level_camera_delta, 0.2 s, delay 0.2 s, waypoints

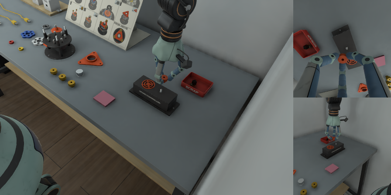R 90 463 536, 1 100 1, -100 1 1, 20, tips 0 -18 146, 17 11 147, -14 9 146. Base. Camera 565, 5 73 69, 100 -7 0

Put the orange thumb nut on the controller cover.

R494514480499471501486t500508496i490493495m507495497 B500500500
